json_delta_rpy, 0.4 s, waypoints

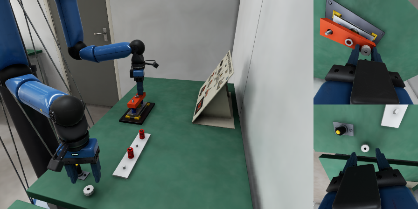R 308 -374 68, 0 0 -100, 100 9 0, 58. L 393 173 107, 0 0 -100, -9 100 0, 38. Base. Camera 556 -762 512, -7 88 -46, 100 7 -3

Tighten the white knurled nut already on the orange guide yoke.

{"right": {"position": {"x": -0.9, "y": 0.6, "z": -0.3}, "rotation": {"roll": 0.1, "pitch": 0.1, "yaw": -0.1}}, "left": {"position": {"x": -2.0, "y": -0.1, "z": 2.0}, "rotation": {"roll": -0.1, "pitch": 0.0, "yaw": 6.0}, "grip": 0.42}, "base": {"forward": -0.3, "left": -0.5, "turn_left": 0.0}}
